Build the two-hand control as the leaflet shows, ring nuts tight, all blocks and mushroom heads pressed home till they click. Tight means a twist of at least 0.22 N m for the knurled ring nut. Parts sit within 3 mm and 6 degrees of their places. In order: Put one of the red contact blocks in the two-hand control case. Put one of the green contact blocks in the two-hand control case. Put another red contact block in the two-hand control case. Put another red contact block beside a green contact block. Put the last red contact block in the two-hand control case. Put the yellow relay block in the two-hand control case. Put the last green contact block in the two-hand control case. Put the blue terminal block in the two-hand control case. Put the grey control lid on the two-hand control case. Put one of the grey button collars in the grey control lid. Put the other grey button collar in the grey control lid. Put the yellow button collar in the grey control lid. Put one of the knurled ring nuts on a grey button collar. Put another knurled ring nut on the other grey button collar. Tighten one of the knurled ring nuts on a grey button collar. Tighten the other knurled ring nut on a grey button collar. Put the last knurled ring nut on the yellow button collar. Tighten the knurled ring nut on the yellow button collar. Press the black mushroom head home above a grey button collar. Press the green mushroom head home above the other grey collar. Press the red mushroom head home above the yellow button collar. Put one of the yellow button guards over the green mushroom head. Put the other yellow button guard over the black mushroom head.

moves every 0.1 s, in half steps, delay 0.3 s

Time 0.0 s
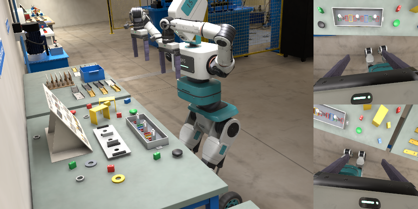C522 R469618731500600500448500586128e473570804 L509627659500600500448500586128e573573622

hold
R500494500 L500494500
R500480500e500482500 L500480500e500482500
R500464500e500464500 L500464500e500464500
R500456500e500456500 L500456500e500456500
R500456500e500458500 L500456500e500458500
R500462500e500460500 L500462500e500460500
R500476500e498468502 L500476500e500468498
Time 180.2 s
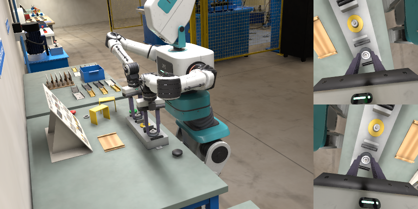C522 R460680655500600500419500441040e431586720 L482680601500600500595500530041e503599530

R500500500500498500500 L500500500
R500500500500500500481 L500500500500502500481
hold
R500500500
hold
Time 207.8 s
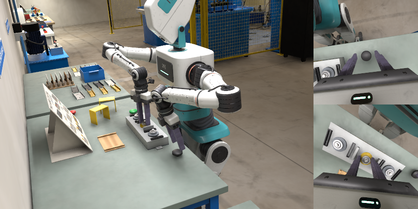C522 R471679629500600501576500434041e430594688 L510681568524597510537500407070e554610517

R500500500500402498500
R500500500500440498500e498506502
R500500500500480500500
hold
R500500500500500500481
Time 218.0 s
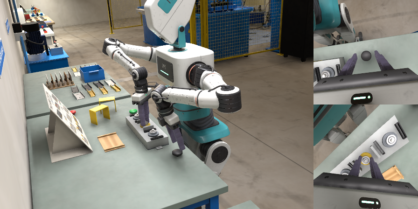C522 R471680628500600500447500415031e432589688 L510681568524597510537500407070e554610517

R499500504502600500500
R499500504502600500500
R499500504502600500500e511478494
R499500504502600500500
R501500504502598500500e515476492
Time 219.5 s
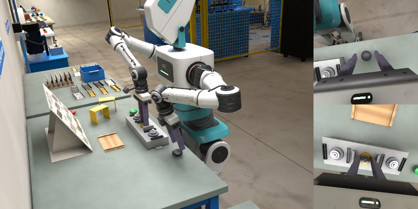C522 R471680629500600500460500592041e439575685 L510681568524597510537500407070e554610517

hold
R500500500500464500500
R500500500500426500500
R500500500500414500500e487520506
R500498500500420500500
R500498500500450500500
hold
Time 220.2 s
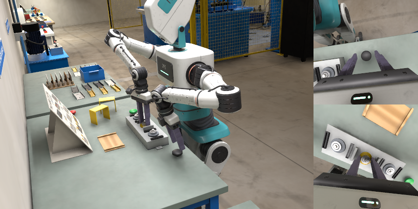C522 R471680629500600500430500571041e437577686 L510681568524597510537500407070e554610517

hold
R500500500500500500481
hold
hold
hold
hold
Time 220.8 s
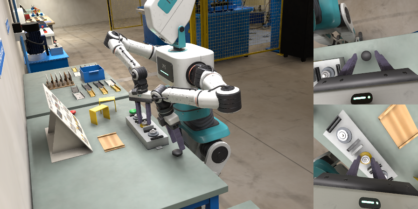C522 R471679629500600500412500547041e436580686 L510681568524597510537500407070e554610517

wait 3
R498500500500546500500 L498518500
R498500500500590500500e515474493 L496538499
R498500500500606500500 L498544498
R498500500502608500500 L498540498
R498500502502608500500e523470490 L498524500
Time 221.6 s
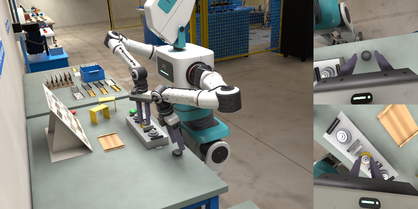C522 R471679628500600500418500558032e436579686 L510683568524597510537500407070e554611517

R498500502500602502500 Le498494502
R496500503500564502500
R498500502502524500500
hold
hold
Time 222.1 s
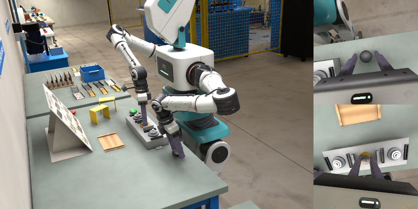C522 R471680628500600500502500600034e441571684 L510691567524596510537500407070e552612516

L500500500500500500466
hold
hold
hold
hold
hold
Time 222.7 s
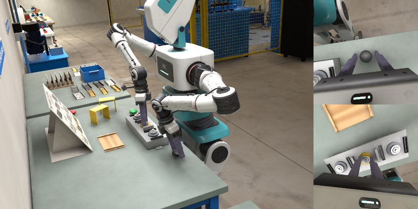C522 R471680628500600500511500599033e442570684 L510691567524597510537500407062e552611516

hold
hold
R500500502500502500510
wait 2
R500500500
R500484502 L497484505
R499456504 L490458512
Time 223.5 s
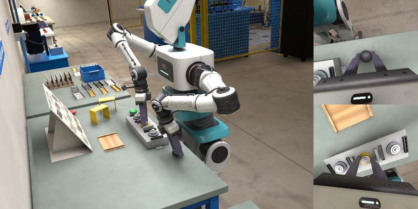C522 R471680629500600500512500599043e442570684 L510691568524597510537500407047e552611516

R492448528500496500527 L478440528
R482462566499492496500 L465440548
R474482589499490492500 L455446560
R473498598501490492500 L448454567e397460517
R473504598501490494500 L446460569e399458525
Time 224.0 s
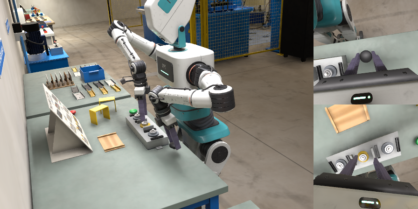C522 R470671633501600500510500599070e442567690 L506681572524597509537500407047e548609516

R474506600501490494500 L446462569e402462534
R474506600501492494500e516532621 L447464573e409468539
R474506600503492493500e525536619 L447470573e414472544
R474506600503490493500 L455488560e431482539
R474506600503490493500e538578620 L472514537
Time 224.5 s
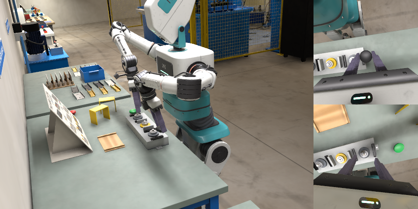C522 R462671660508600499501501600070e439572724 L492669591524597509537499407047e520598522

R473508598503490493500e545600614 L486528516
R473516598503490493500 L495524505
R477526583503492495500 L500514498
R486538553504494497500
R492538528e510530515
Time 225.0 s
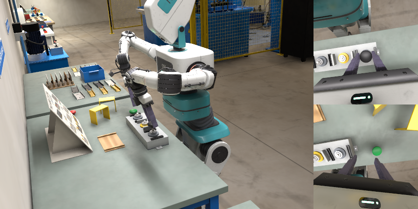C522 R456672685514599500493501600070e449591758 L483669602525596510537500407047e504595531

R494528511
R496514503502500500500
hold
hold
R500500500
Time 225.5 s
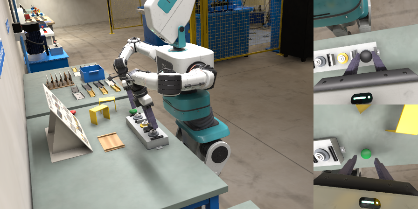C522 R452681698517598502488500599070e458604769 L483671602524597510537500407047e504596530

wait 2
R500520500 L500502502
R500538500e493518497 L500506502
R498542500 L500512500
R498538498 L498516500
R500524498 L500522500
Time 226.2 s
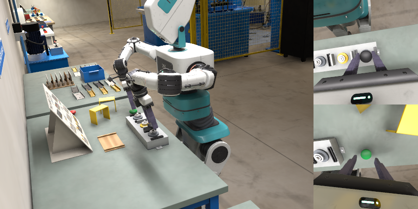C522 R452683697518598502488500599070e457604768 L483671602524597510537500407047e504596531

R500508500 L500526500
L500518500
hold
L500504500
R498500500500500500466 L500494500
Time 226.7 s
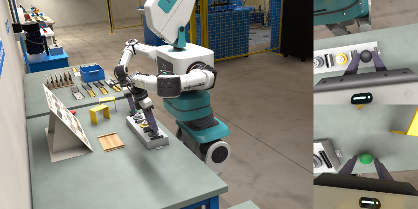C522 R452691697518598502488500599070e455607767 L483675602524597510537500407047e503598530

L500492500
R500498500
hold
hold
hold
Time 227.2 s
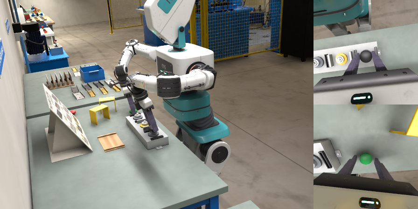C522 R452691697518598502488500599070e455607768 L483675602524597510537500407047e503598530

hold
hold
hold
hold
L500492500500500500512
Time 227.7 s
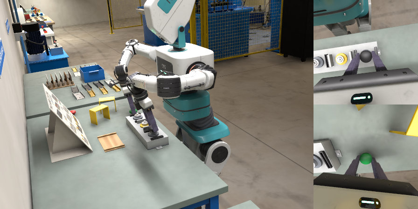C522 R452691697517598502488500599046e455607768 L483675602524597510537500407047e503598530

hold
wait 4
R501486494 L499486496
R503460483 L500458490
R508442464 L501444467498500502500
R513440441 L501452431497500507500e568480467
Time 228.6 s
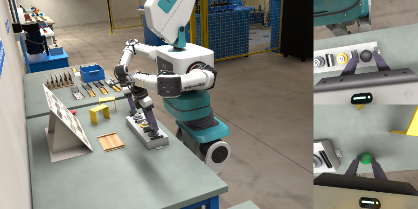C522 R452691697517598502488500599046e455607768 L483674602524597510537500407059e503598530

R516446426 L503468404496500511500
R517454418e445448422 L503480396496500511500
R519460416e452446415 L503486396495500509500
R518460414 L503486394493500509500
R518464414 L503486394494500511500
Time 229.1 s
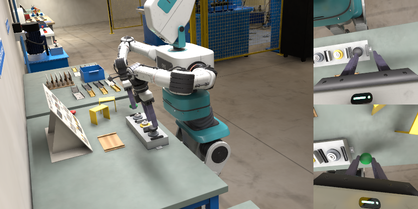C522 R455677685517599503488499599046e446598758 L483662588519598508537501407059e517594524

R518470412 L501486394494500511500
R516488426 L501486394493500509500
R509514456 L501486394493500509500
R505526481 L500486401494500511500
R501522496 L502488411493500509500
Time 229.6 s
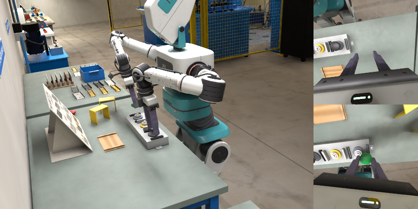C522 R460668664517598503488499599046e435586732 L484658562510599505537501407059e542601517

R500514500 L502492437495500505500
L499496472
hold
hold
L500500500
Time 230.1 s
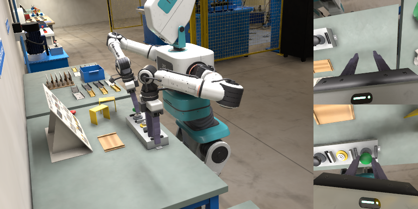C522 R462671655518598502488500599046e432587725 L485655535500600501537501407059e555606517

hold
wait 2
R500504500
R500506500
R500510500
R500516500
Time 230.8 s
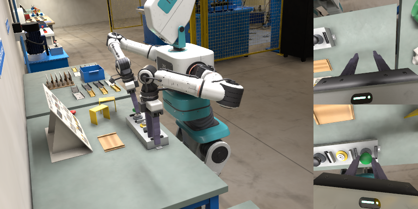C522 R462671655517598502488500599046e432587725 L485654534500600500537500407059e555606517

R500522500
R500526500e497504492
R500518500
hold
R500506500
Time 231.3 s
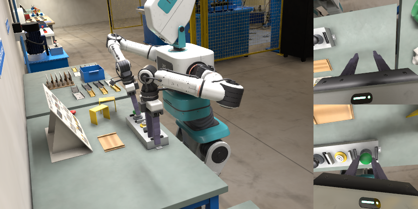C522 R462675655518598502488500599046e431589724 L485654534500600500537500407059e555606517

R500496500
R500494500
L500498500500500502500
hold
hold
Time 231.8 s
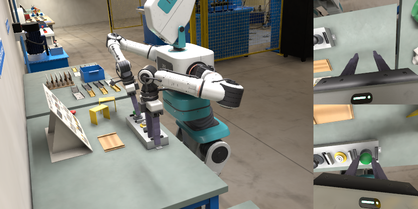C522 R462675655517598502488500599046e431588723 L485655534501600500537500407059e555606517

R500494500500500500513
hold
hold
hold
R498496502
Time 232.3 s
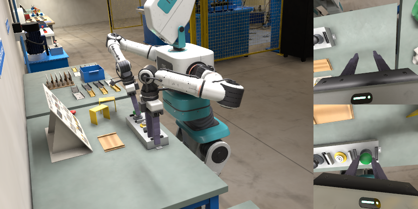C522 R462675655517598502488500599046e431588723 L485654534500600500537500407059e556606517

R493470505
R481446509500500500503
R452450526498500502500
R422470543499500504500
R407486552501500504500
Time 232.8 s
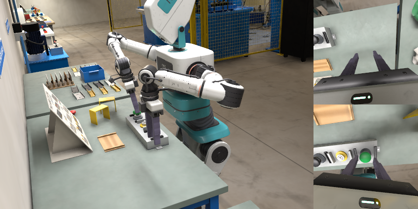C522 R460669656517598502488500599062e432586725 L485654534500600500537500407059e556606517

R403496554501500504500e518514550
R403502554501500506500
R403502554
R403502554501500506500
R401502554501500506500
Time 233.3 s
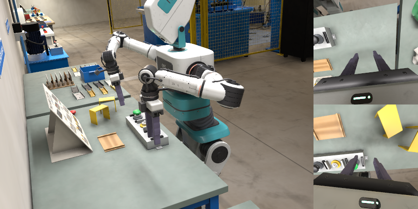C522 R440663667515599501488501599062e437588740 L485654534500600500537500407059e556606517

R401502554501500506500
R403502552501500506500e503504506
R403502552501500506500
R401500552501498508500 L500500500
R401502552
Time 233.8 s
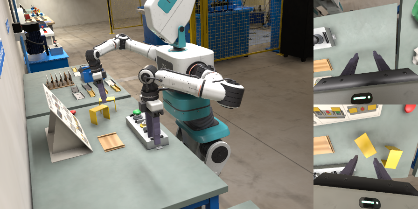C522 R411663683511599500488501599062e440594748 L485654534500600500537500407059e556606517

R403502552501500506500
R403502552501500508500e486498476
R401502552501500508500
R401502552501500508500
R405510550501500506500
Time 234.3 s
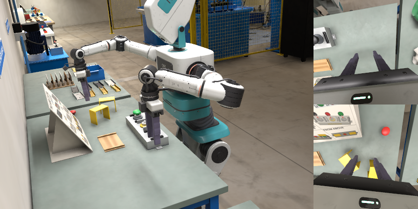C522 R384663698507600500488501599062e438596746 L485654534500600500537500407059e556606517

R414534544501500506500
R429560536501500508500
R453574522
R477570508
R492550499
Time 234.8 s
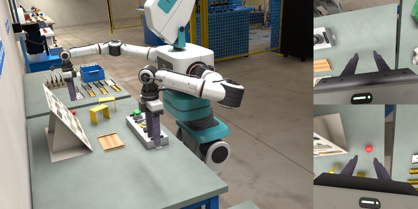C522 R360668711503600499488501599062e431599733 L485654534500600500537500407059e556606517

R496528499
R498512500
hold
hold
hold
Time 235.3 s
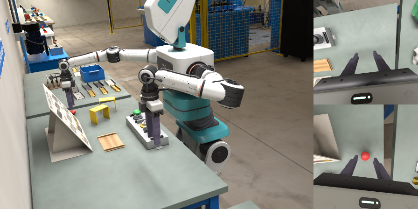C522 R355682713501600500488500599062e428608728 L485654534500600500537500407059e556606517

hold
R500518498
R500536498
R499544496
R499538496e499512496 Le498500500
R500522498e502504498
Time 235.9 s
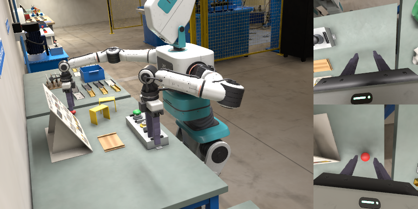C522 R355685713500600500488500599062e428609728 L485654534500600500537500407059e556606517

hold
hold
R500500500500500500466
hold
hold
hold
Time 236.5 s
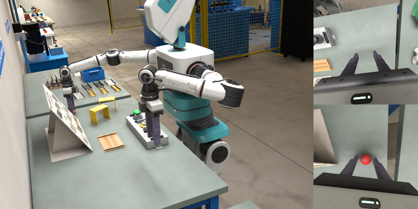C522 R355691712500600500488500599062e428612727 L485654534500600500537500407059e556606517

hold
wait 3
R500466500
R504430497
R516410489500498500500
R533410476500496500500e518444536
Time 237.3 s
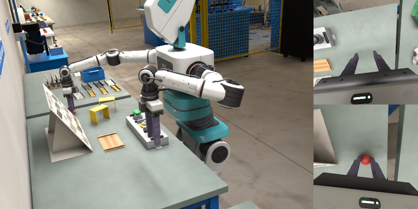C522 R355691712500600500488500599038e428612727 L485654534500600500537500407059e556606517

R554432461500494500500 Le500492502
R577460447500494498500
R587482439500494498500
R589492435
R588496433497496496500
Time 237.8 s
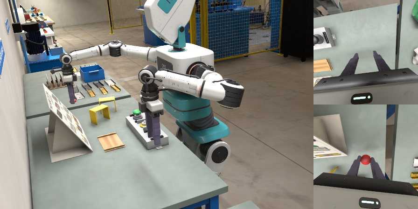C522 R362670707499600500485499599038e432599736 L485655534500600500537500407059e556606517

R590498433497494496500e510488513
R591496435500494498500e507484505
R591496435500494498500e502488498
R588498433497494496500e499490492
R588498433497494496500e495486485
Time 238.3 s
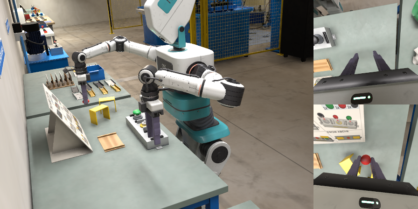C522 R387667690499600500480500598038e438595745 L485654534500600500537500407059e556605517

R588496433500494498500
R590496433500494498500
R588496433500496498500
R589496435500496498500
R589496435498494498500e487476445
